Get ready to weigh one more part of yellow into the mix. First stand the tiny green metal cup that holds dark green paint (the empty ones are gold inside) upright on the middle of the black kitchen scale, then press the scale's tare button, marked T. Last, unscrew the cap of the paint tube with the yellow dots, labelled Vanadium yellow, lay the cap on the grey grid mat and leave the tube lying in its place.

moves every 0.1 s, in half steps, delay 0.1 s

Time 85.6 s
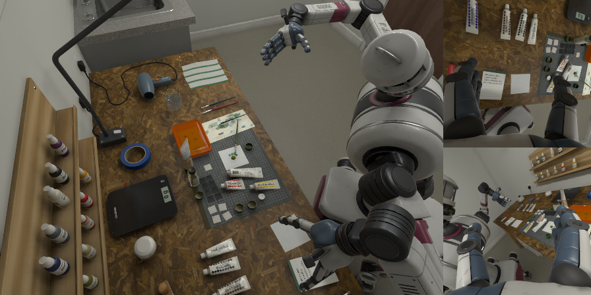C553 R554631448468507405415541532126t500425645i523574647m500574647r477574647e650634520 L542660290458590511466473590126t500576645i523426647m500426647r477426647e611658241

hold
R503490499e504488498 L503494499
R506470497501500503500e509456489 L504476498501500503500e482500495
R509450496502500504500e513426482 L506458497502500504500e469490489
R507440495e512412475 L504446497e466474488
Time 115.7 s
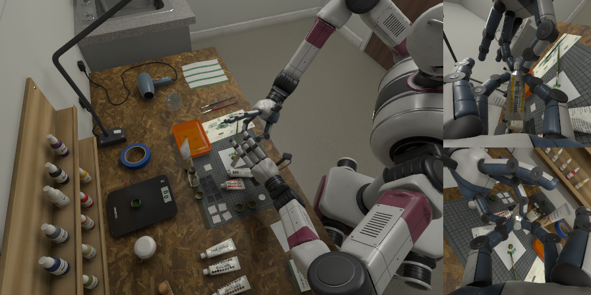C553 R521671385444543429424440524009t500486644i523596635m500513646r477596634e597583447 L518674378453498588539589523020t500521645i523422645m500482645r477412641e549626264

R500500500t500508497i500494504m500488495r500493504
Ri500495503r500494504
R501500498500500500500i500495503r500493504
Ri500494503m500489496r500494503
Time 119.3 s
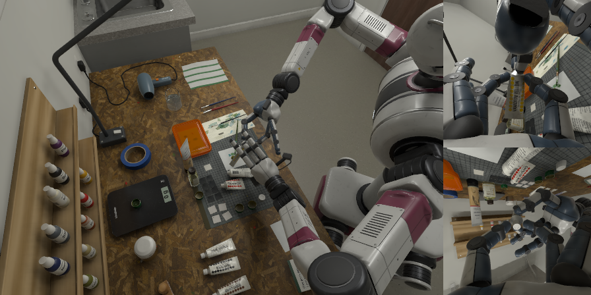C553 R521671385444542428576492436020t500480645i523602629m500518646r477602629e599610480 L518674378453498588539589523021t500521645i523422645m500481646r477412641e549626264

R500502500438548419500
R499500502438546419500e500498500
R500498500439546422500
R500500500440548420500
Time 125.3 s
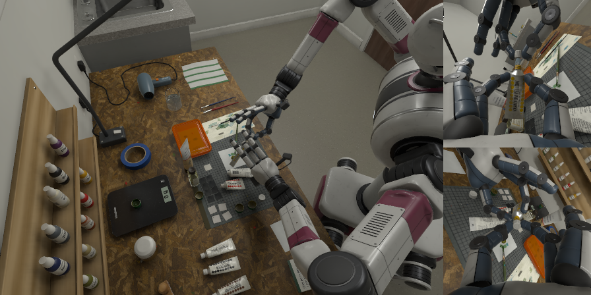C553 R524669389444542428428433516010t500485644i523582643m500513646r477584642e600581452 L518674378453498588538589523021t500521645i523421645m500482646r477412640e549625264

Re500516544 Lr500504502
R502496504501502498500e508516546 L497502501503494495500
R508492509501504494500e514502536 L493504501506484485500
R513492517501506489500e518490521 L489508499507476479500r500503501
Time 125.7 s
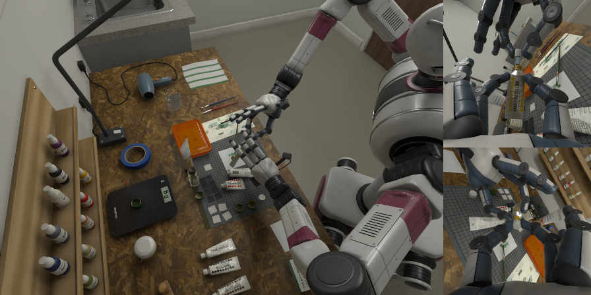C553 R524668389444543429427433517010t500485644i523582643m500513646r477584642e600584459 L518674378450498587540588525021t500521645i523421645m500482646r477416643e548626265

R515492522502510488500e522482515 L487512499508472477500
R513496521503512486500e521482512 L487512499509472475500t500493498i500501500m500511496r500504502
R510504519502510485500e513484501 L487510499509472475500t500492498m500513495r500503502
R505512516502510485500e506490497 L487510499509470475500t500490497m500515494r500503501
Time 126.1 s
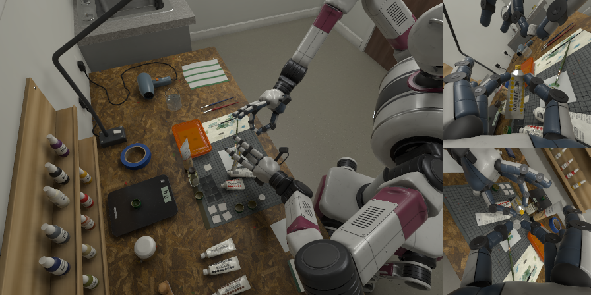C553 R527667393444550434423440521010t500485644i523582643m500513646r477584642e605581462 L515676377435503576549578539021t500521645i523422645m500482646r477420644e544626270

R502512513503512486500e504492493 L487510499508470477500t500489496m500517493
R501512510503512486500 L488510500507472476500t500487495m500519492
R499512506503512486500 L488510500509472475500
R498510508503512486500 L487508499509472475500
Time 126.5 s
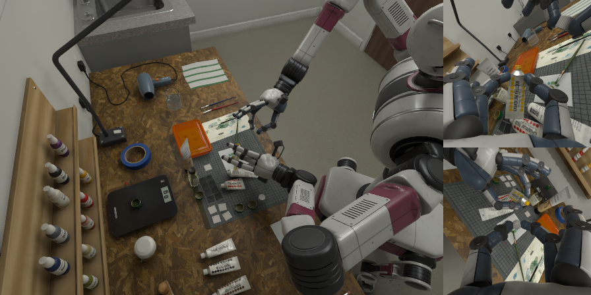C553 R527670396444557439419448526010t500485644i523582643m500513646r477584642e605579461 L512679377422511561552566554020t500520645i523422645m500482646r477422645e539627278

R501512507503512486500 L489508499508472477500
R500516509502510485500 L491508500508472477500
R498518508502510485500 L491508500509472475500
R496518511503512486500 L494508499508472474500
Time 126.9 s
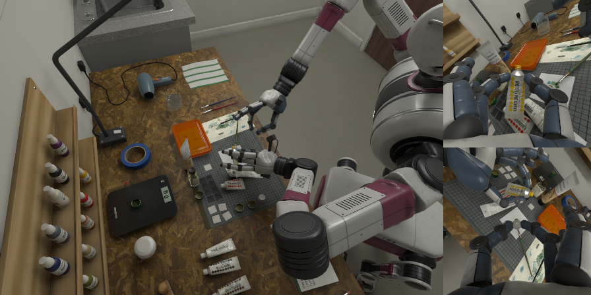C553 R527673398446564445416456532010t500485644i523582643m500513646r477584642e605580461 L509681376414522546550553568020t500520645i523422645m500482646r477422645e535628285

R498516508503512486500 L495506497507472476500
R498518508503512486500 L496508495508472477500
R497520510502512485500 L498508496509472475500
R496518507502510485500 L502510492509472475500t500489496m500517493
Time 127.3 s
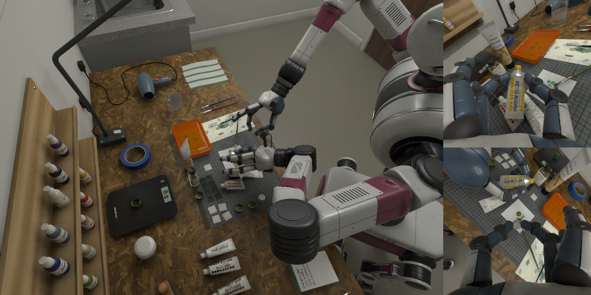C553 R527677400448570451415464539010t500485644i523582643m500513646r477584642e604582463 L508683375411536530543540581020t500520645i523422645m500482646r477422645e532628291

R497518510503510486500 L506512490507472476500t500487496m500519492
R499520511503512486500 L510514487507472476500t500489496m500517493
R498518508503512486500e492518507 L513512482509472475500t500488496m500519492
R496518507503512486500e490524510 L519512479509472475500
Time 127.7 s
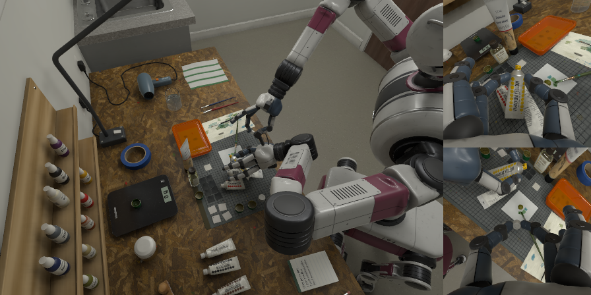C553 R526681402452576456415473545010t500485644i523582643m500513646r477584642e602587467 L510686373415550515532528590020t500520645i523422645m500482646r477422645e531628296

R495518509502512485500e490520506 L525512480509472475500t500487496
R496518507502512485500 L528512479508472477500
R500518504503510486500t500505498 L526512478507472476500
R499516506503510486500 L526512478508472474500
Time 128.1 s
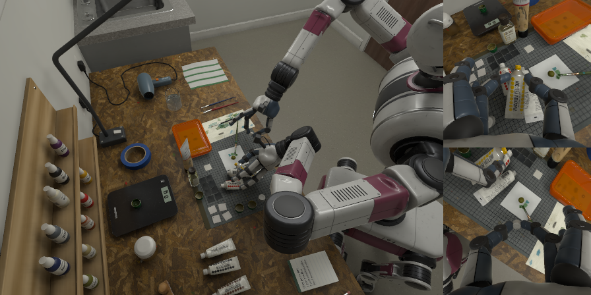C553 R525685403458582461417481552010t500485644i523582643m500513646r477584642e600592469 L515689368423563502517518597020t500520645i523422645m500482646r477422645e530629296

R499516506503512486500 L526512478509472475500
R497524505501510489500 L525514480509472475500
R499536506501506494500 L522514481508472474500
R498544508 L524524482507474476500
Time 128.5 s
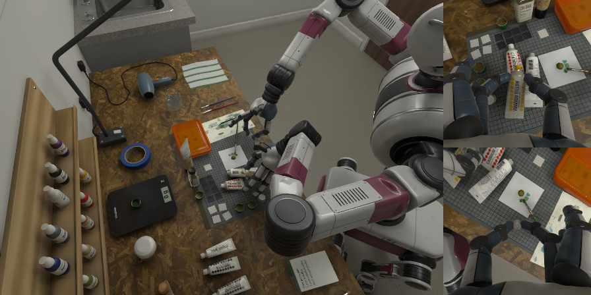C553 R525690405462586466419488558010t500485644i523582643m500513646r477584642e598594467 L521692363436577492499510600020t500520645i523422645m500482646r477422645e531630295

R500542504 L529538477507476479500e503526486
R499538502 L532544477507480483500t500489496m500516493e505532487
R500530500 L528536483504486489500t500491497m500514495
R500524500 L518526492502492492500t500492497i500501500m500512495
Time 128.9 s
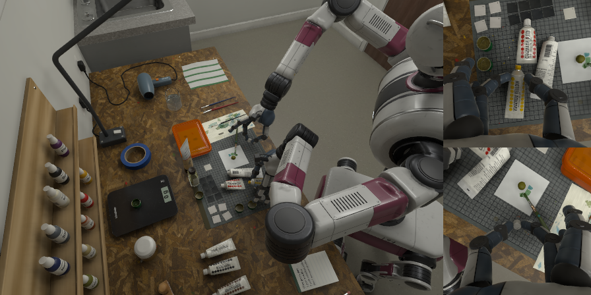C553 R525698406463586466419488558010t500485644i523582643m500513646r477584642e595598466 L527699358449585487484506599020t500520645i523422645m500482646r477422645e531634293

R500522500 L508522498t500495498m500508497
R500520500 L501518498
R500516500 L500512500i500499500
R500510500 L502506501
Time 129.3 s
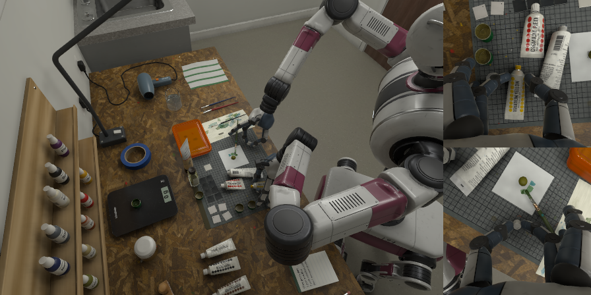C553 R525703406463586466419488558010t500485644i523582643m500513646r477584642e593600464 L529704358452586486482506598021t500521645i523423645m500482646r477422645e532637292

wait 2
Lt500493498m500511496
Lt500492497m500513495
Rt500503499m500495498 Lt500493498m500511496
Rt500501500m500498500 Lt500498499m500503499
Rt500499500m500501500 Lt500501500m500499500
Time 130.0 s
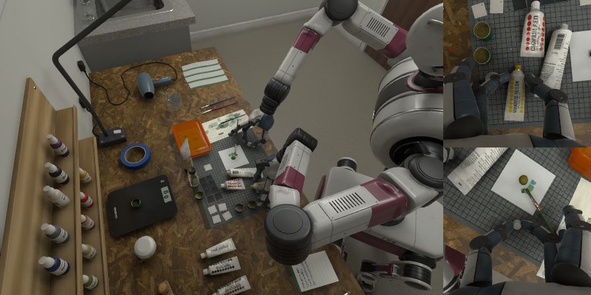C553 R525704406462586466419488558010t500485644i523582643m500513646r477584642e593601464 L529704358452586486482506598021t500521645i523422645m500482646r477422645e532637293

Rt500498500m500502500 Lt500502500m500498500
Rt500496500m500503500 Lt500503500m500497500
Rt500496500m500504500 Lt500503500
Ri500505497r500504497
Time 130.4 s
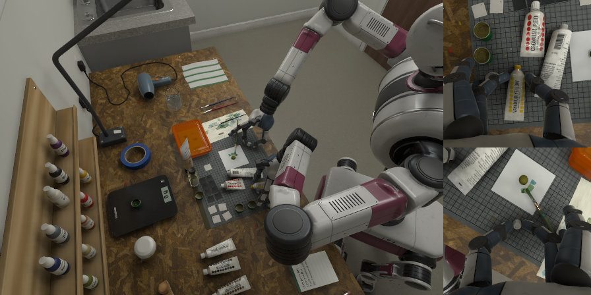C553 R525704406462586466419488558014t500483644i523582643m500515646r477584642e593601464 L529704358452586486482506598025t500522645i523422645m500479646r477422645e532637293

Rt500497500i500512493m500503500r500511493 Lt500502500
Ri500513492r500512492
R500498500i500512491r500511492 L499498502
R500492500i500510493m500501500r500508494 L498494503t500501500
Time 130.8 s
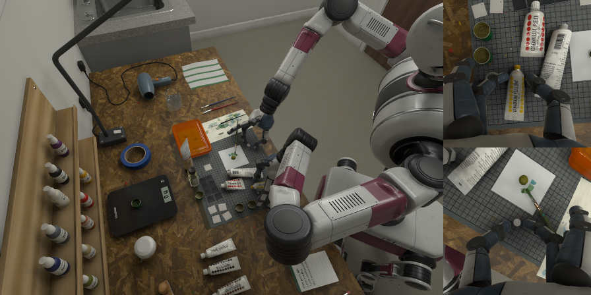C553 R525704406462586466419488558022t500480644i523592638m500519646r477594637e593601464 L529704358452586486482506598029t500525645i523422645m500478646r477422645e532637293

R500472500i500507494r500506495e509488508 L498472503
R501450503e520478518 L495448497i500489494r500489495
R508432514492500502500i500502498r500502498e535476543 L479436477501502507500i500486492m500499500r500486493
R519430527484502505500t500495500m500505500 L459442454500504516500t500505500i500486492m500494501r500486492
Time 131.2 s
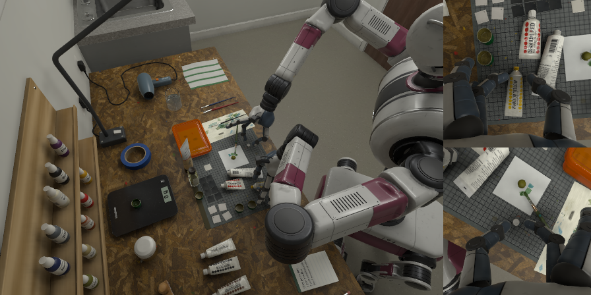C553 R525698406462586466420487558023t500479644i523601630m500520646r477601631e595598466 L528698358452586486482506598030t500525645i523420644m500478646r477419644e532634292

R528432544474504509500t500489500m500511500 L445452439502506522500t500509500i500488492m500490501r500488491
R533440551469506510500r500502498 L438460431502506524500i500491493r500490492
R535444556469506510500m500506500r500503497 L438464431501506523500i500492494r500492493
R534448554469504510500 L441468434502506522500t500503500m500497500r500495496
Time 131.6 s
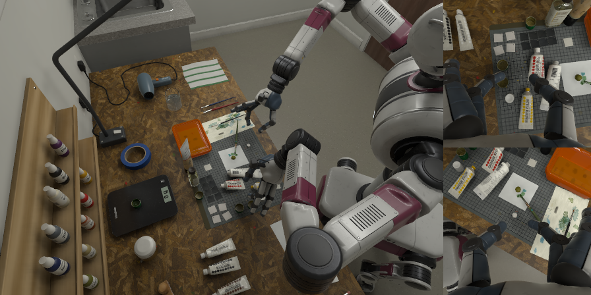C553 R530684414456578454422493562039t500471645i523602629m500528647r477600631e608597483 L517688347440579489486502599044t500532645i523404634m500470647r477403633e540630275

R527458543474504509500 L453476448502504517500i500496497
R518472529483502506500 L470484464500502512500
R508486514492500502500 L485492482
L494498494501500503500
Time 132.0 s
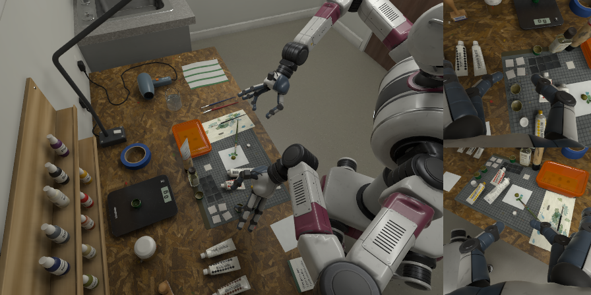C553 R536674422450566443424499565044t500468645i523602629m500530647r477600631e623605500 L507682336431572492489500599049t500534645i523397629m500467647r477398629e551630262

R500500500498500499500 L500500500
hold
hold
hold
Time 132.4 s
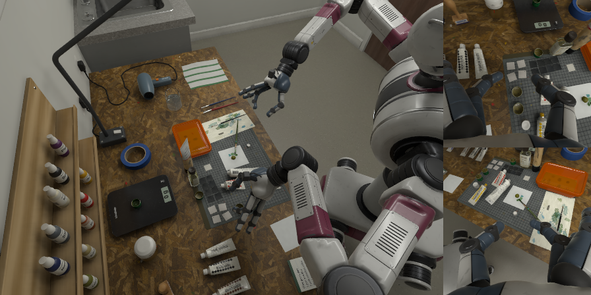C553 R536674423450565442424500565044t500468645i523602629m500530647r477600631e624607501 L507682335430571492489500599049t500534645i523397629m500467647r477398629e552630261

hold
hold
hold
hold
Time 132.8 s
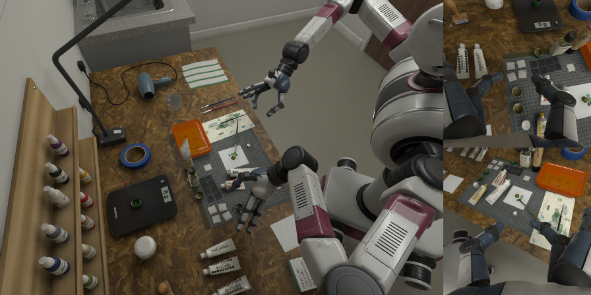C553 R536674423450565442424500565044t500468645i523602629m500530647r477600631e624607501 L507682335430571492489500599049t500534645i523397629m500467647r477398629e552630261

hold
hold
hold
hold
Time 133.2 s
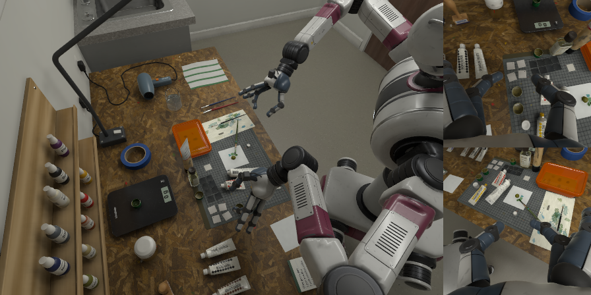C553 R536674423450565442424500565044t500468645i523602629m500530647r477600631e624607501 L507682335430571492489500599049t500534645i523397629m500467647r477398629e552630261

done
